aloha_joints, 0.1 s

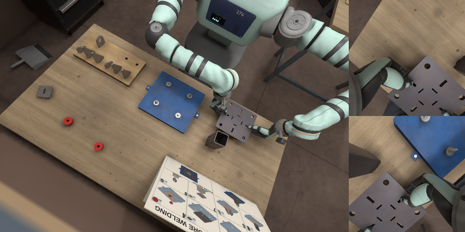R joints 93 13 -70 85 -125 88 -26, 435 197 57, 0 82 -57, -1 -57 -82, 1, tips 11 33 103, 16 47 105, 4 47 105. L joints 76 99 -79 112 135 -73 132, 435 325 57, -1 -82 -57, -1 -57 82, 1, tips 11 -35 103, 14 -49 104, 3 -49 105. Torso joints 191. Base. Camera 773 46 690, -32 -5 -95, -49 86 12
[1.329, 1.736, -1.375, 1.959, 2.360, -1.280, 2.305, 0.02, 0.011, -0.035, 0.103, 0.014, -0.049, 0.104, 0.003, -0.049, 0.105, 1.628, 0.233, -1.224, 1.481, -2.177, 1.534, -0.460, 0.01, 0.011, 0.033, 0.103, 0.016, 0.047, 0.105, 0.004, 0.047, 0.105, 0.191, 0.000, 0.000, 0.000]

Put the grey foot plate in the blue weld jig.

[1.332, 1.738, -1.375, 1.961, 2.358, -1.285, 2.313, 0.00, 0.017, -0.057, 0.092, 0.017, -0.033, 0.098, 0.004, -0.039, 0.100, 1.632, 0.238, -1.226, 1.487, -2.176, 1.540, -0.458, 0.00, 0.017, 0.054, 0.094, 0.017, 0.029, 0.097, 0.004, 0.038, 0.100, 0.191, 0.000, 0.000, 0.000]
